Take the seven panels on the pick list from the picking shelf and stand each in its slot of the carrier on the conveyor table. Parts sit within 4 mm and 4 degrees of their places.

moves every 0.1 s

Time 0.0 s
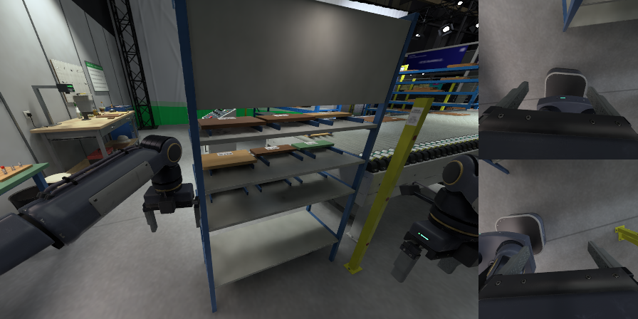C523 R602589306500600500599500514110e564542238 L460589337501600500599499515110e432545265 E492523

R500499499 L500499499
E510501
E534504
E567508
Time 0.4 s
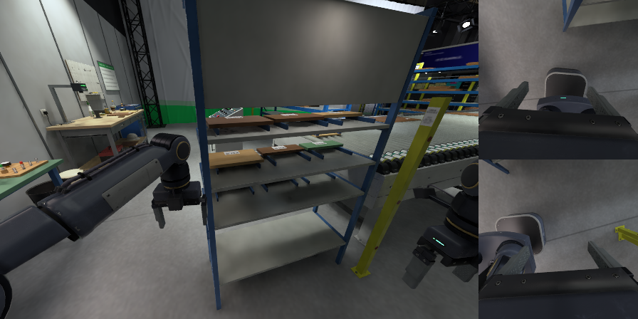C524 R607589299500600499600500507110e565542234 L468589340501600500600499507110e435544270 E496524

E600512
E622514
L499500499 E630515
E619513
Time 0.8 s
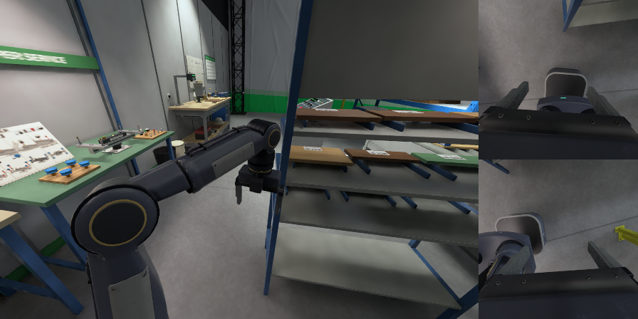C527 R629588241499600500591500458110e561541205 L526588344501600499591499458110e465543299 E525527

E593510
E558506
hold
hold
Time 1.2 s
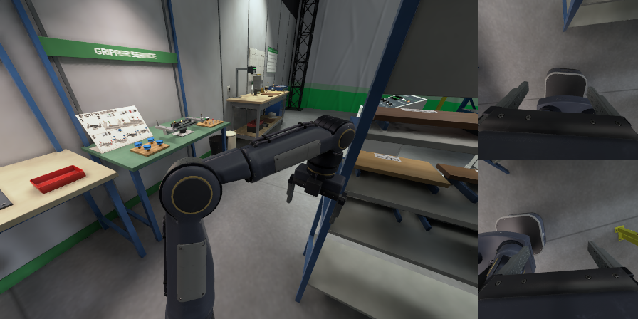C529 R628587209499600500577500436110e553540191 L555587335501600499577499436110e484542307 E540528

hold
hold
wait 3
B501503500
B504508500
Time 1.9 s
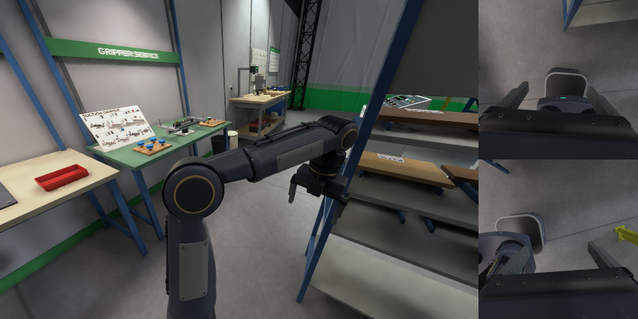C529 R628587208499600500577500436110e553540191 L556587335501600499577499436110e484542307 E540529

B506514500
B509520500
B512525500
B514530500
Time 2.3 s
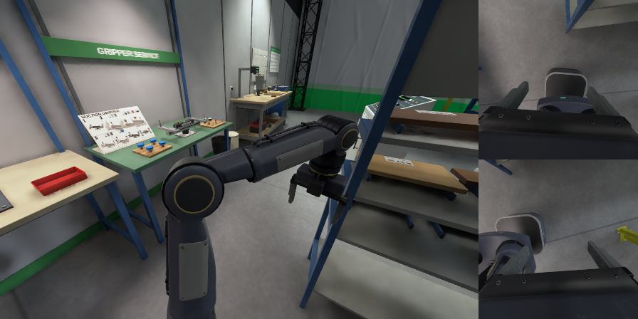C529 R628587208499600500577500436110e553540191 L556587335501600499577499436110e484542307 E540529

B516536500
B518541500
R498499501 B521546501
B523550501
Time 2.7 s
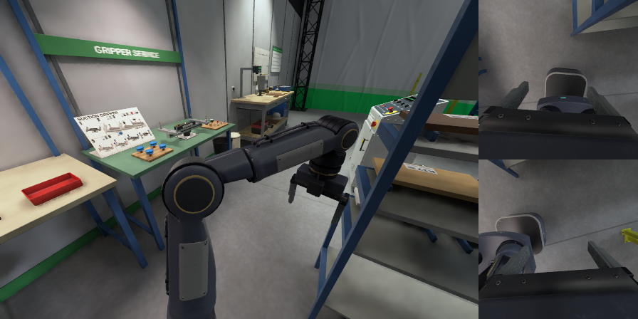C529 R628587208499600500577500436110e553540191 L556587335501600499577499436110e484542307 E540529

B524554500
B525556500
B527560500
B529562501
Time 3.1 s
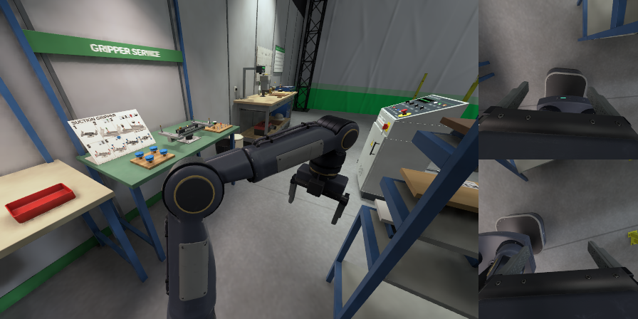C529 R628587208499600500577500436110e553540191 L556587335501600499577499436110e484542307 E540529

B530565501
B530566501
B530567500
B531569500
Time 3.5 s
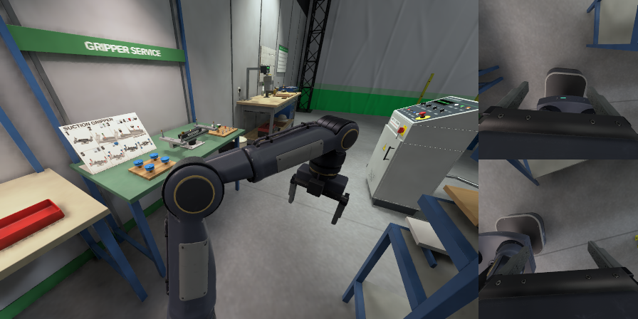C529 R628587208499600500577500436110e553540191 L556587335501600499577499436110e484542307 E540529

B531568500
B531567500
B530566501
B529564501
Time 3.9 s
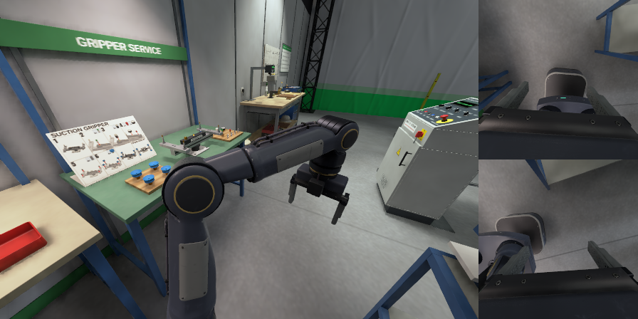C529 R628587208499600500577500436110e553540191 L556587335501600499577499436110e484542306 E540529

B528563500
B527560500
B526557501
B524554501
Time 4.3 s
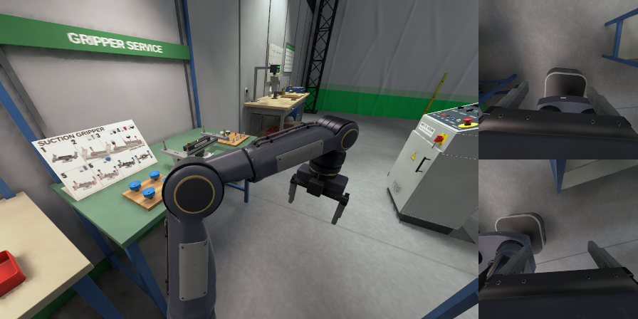C529 R628587208499600500577500436110e553540191 L556587335501600499577499436110e485542306 E540529

B523551500
B521545500
B519542500
B516536500
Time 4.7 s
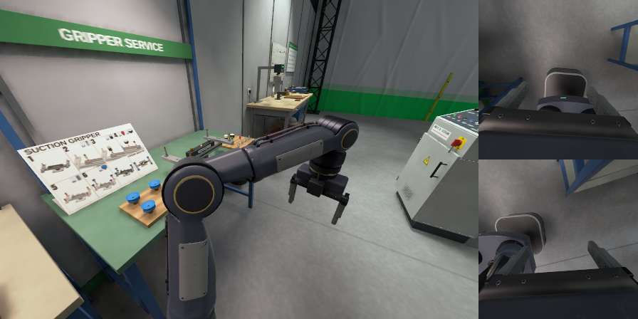C529 R628587208499600500577500436110e553540190 L556587334501600499577499436110e484542306 E540529

B514532500
B512526500
B510521500
B507515500
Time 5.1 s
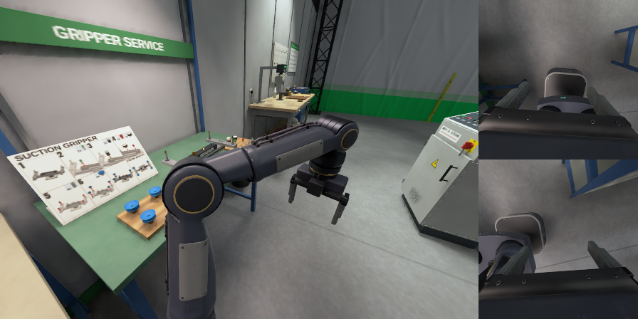C529 R628587208499600500577500436110e553540191 L556587334501600499577499436110e484542306 E540529

B504509501
hold
B505502500
B513502499
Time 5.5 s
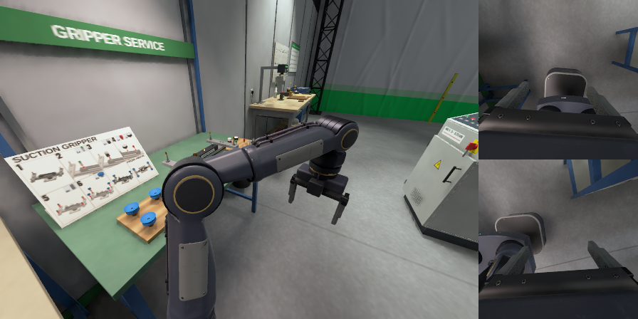C529 R628587208499600500577500436110e553540191 L556587335501600499577499436110e485542307 E540529

B523504500
B531506500
B538507500
B546509500
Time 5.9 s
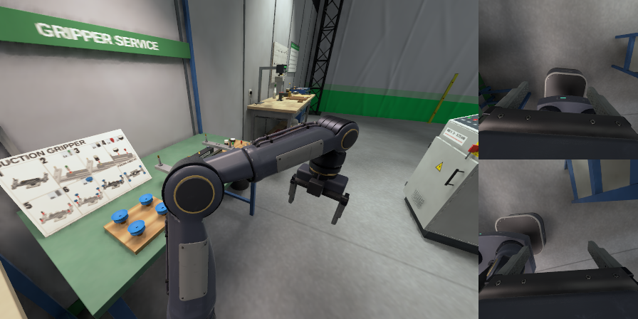C529 R628587208499600500577500436110e553540191 L556587335501600499577499436110e485542307 E540529

B552510500
B558511499
B564512499
B566513500
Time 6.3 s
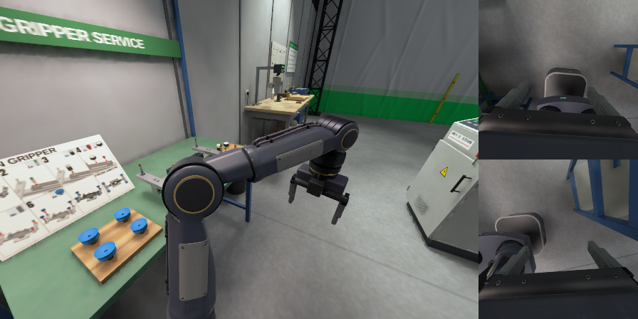C529 R628587208499600500577500436110e553540191 L556587335501600499577499436110e484542307 E540529

B568513500
B570514500
B568513500
B568513500
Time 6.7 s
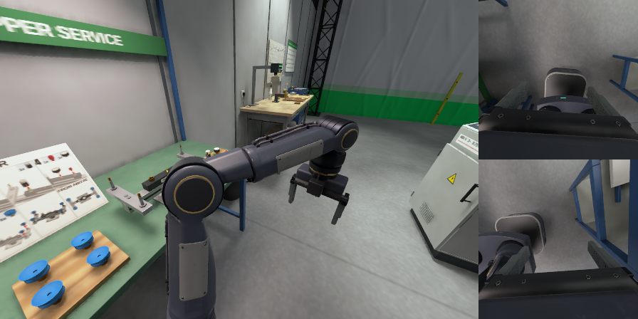C529 R628587208499600500577500436110e553540191 L556587335501600499577499436110e484542307 E540529

B566513500
B562512500
B559511500
B552510500
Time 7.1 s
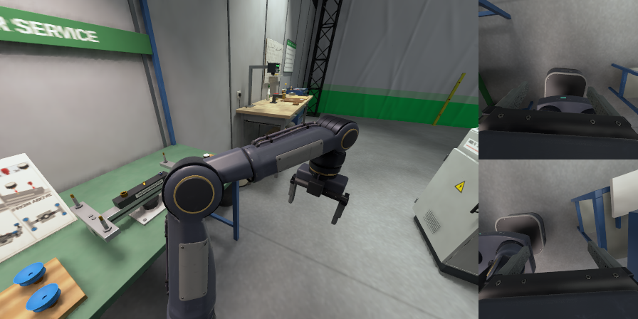C529 R628587208499600500577500436110e552540191 L556587334501600499577499436110e484542306 E540529

B546509499
B538508499
B529506500
B521504500
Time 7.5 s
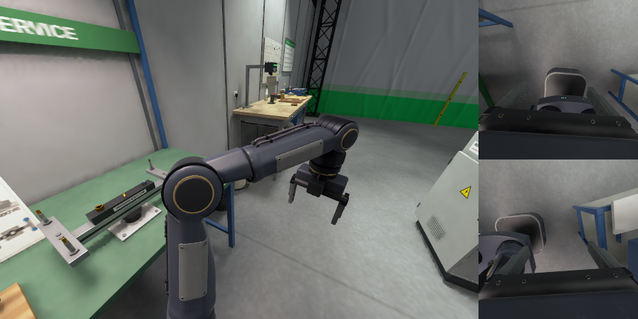C529 R628587208499600500577500436110e552540190 L556587334501600499577499436110e484542306 E540529

B513502500
B505501499
B505501496
B511502491
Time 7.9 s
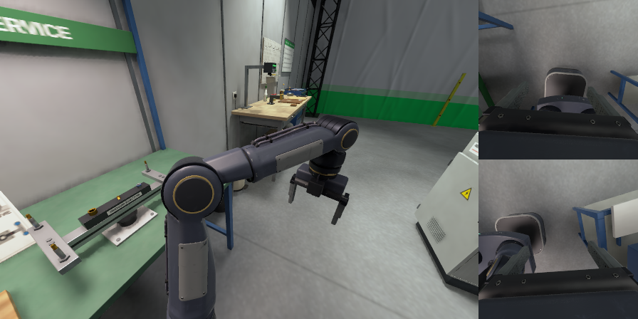C529 R628587208499600500577500436110e553540191 L556587334501600499577499436110e484542307 E540529

B519504486
B526505480
B533506475
B539506470
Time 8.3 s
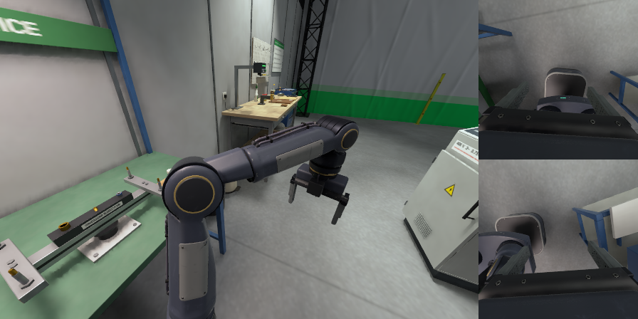C529 R628587208499600500577500436110e553540191 L556587335501600499577499436110e485542307 E540529

B545507465
B551508460
B555509457
B560509453
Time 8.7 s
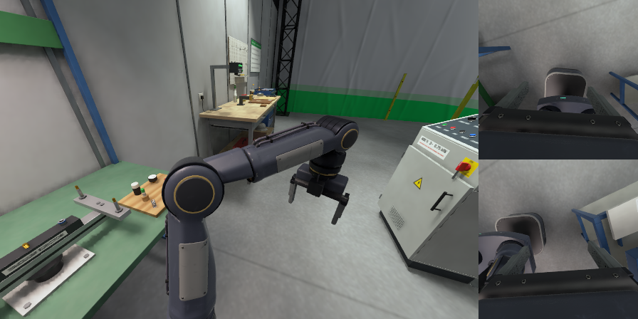C529 R628587208499600500577500436110e553540191 L556587335501600499577499436110e485542307 E540529

B565509450
B567510449
B570510446
B572510444
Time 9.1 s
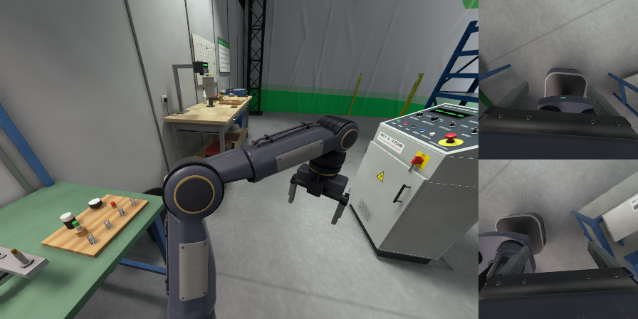C529 R628587208499600500577500436110e553540191 L556587335501600499577499436110e485542307 E540529

B573511443
B572511444
B574511443
B572510445
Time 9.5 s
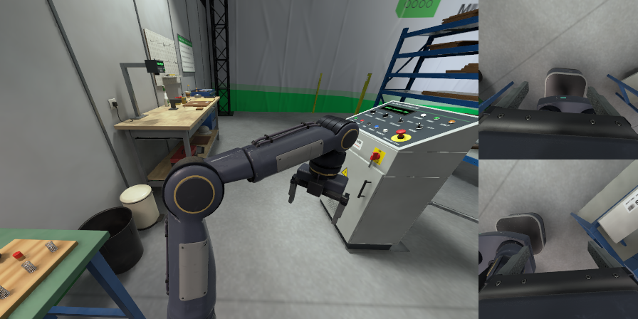C529 R628587208499600500577500436110e553540191 L556587335501600499577499436110e485542307 E540529

B571510445
B567510448
B565510449
B559509454
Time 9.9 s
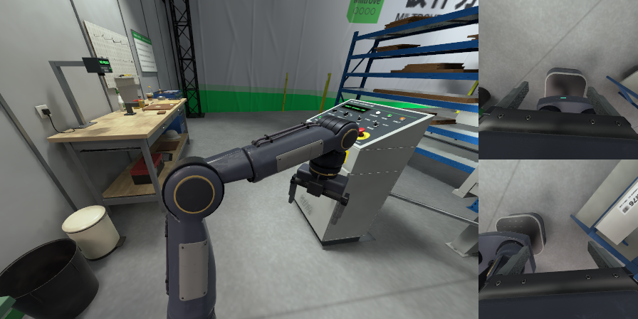C529 R628587208499600500577500436110e553540190 L556588334501600498577499436110e484542306 E540529

B555508457
B550507462
B546507465
B539507470
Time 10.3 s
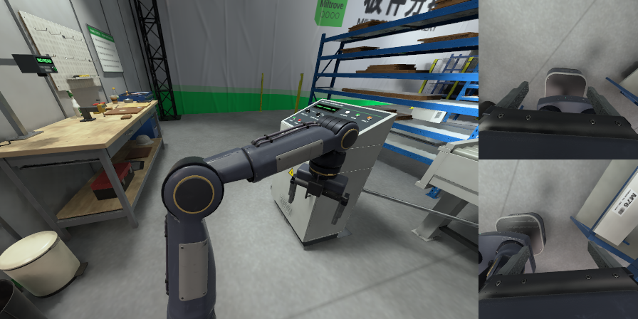C529 R628587208499600500577500436110e552540191 L556587334501600499577499436110e484542306 E540529

B531506475
B526505479
B519503485
B512502491
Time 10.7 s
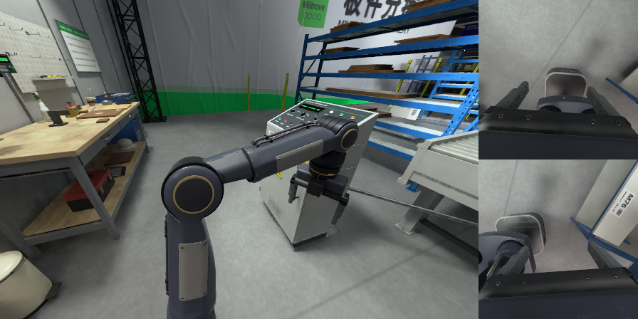C529 R628587208499600500577500436110e552540190 L556587334501600499577499436110e484542306 E540529

hold
hold
hold
hold
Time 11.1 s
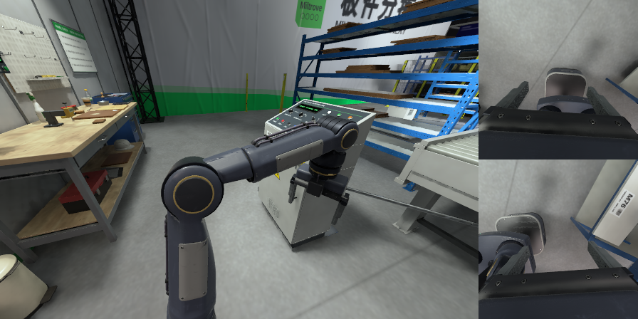C529 R628587208499600500577500436110e553540191 L556587334501600499577499436110e484542307 E540529

hold
R499498500 L499498500
R499495499e500496500 L499495499e500496500
R499490499e500490500 L499490499e500490500
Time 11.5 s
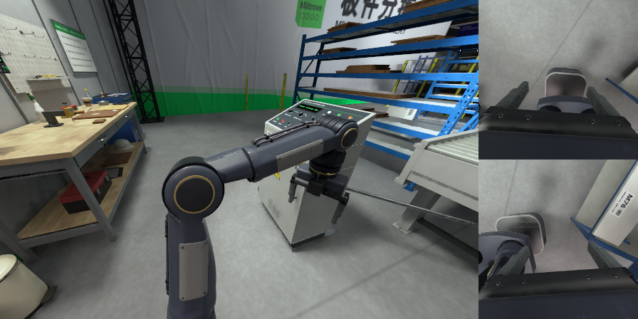C529 R628587208499600500577500436110e553540191 L556587335501600499577499436110e484542307 E540529

R499485499e500485500 L499485499e500485500
R499482500e500482500 L499482500e500482500
R499477500e500480500 L499477500e500479500
R499473500e501479500 L499473499e501479500
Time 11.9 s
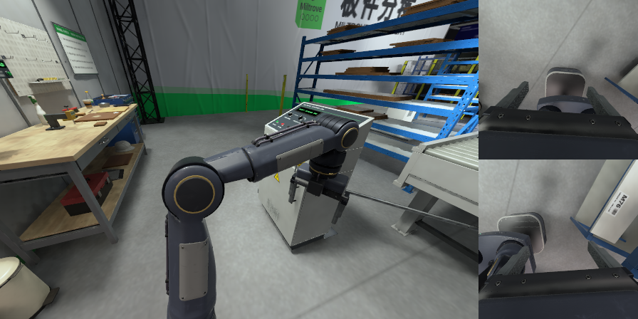C529 R628586208499600500577500436110e553540191 L556587335501600499577499436110e484542307 E540529

R499475499e501480500 L499475499e501480500
R499478499e500479500 L499478500e500480500
R499480499e500480500 L499480500e500480500
R499480500e500479500 L499480499e500479500
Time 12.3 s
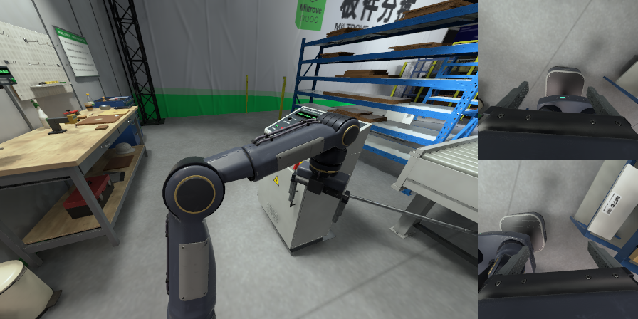C529 R628585208499600500577500436110e553540191 L556585335501600499577499436110e485543307 E540529

R499480500e500479500 L499479499e500479500
R499478500e500479500 L499478500e500479500
R499478499e500479500 L499479500e500479500
R499478499e500479500 L499479499e500479500
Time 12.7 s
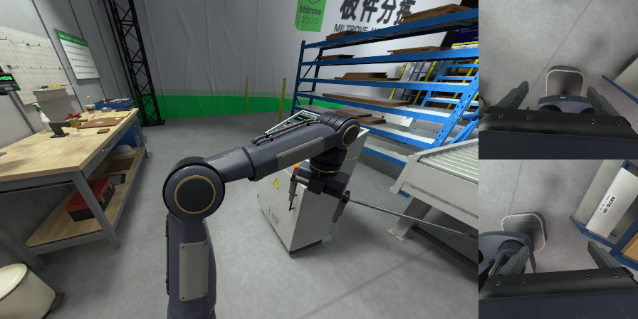C529 R628585208499600500577500436110e553540191 L556586335501600499577499436110e485543307 E540529

R499479499e500479500 L499479499e500479500
R499479500e500479500 L499478500e500479500
R499479500e500479500 L499479500e500479500
R499479500e500479500 L499479499e500479500
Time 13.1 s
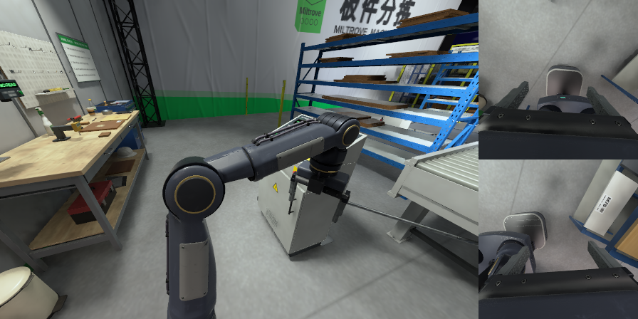C529 R628585208499600500577500436110e553540191 L556586335501600499577499436110e485543307 E540529

R499479499e500480500 L499478499e500479500
R499477499e500479500 L499477500e500479500
R499480499e500480500 L499481500e500480500
R499479500e500480500 L499480500e500480500
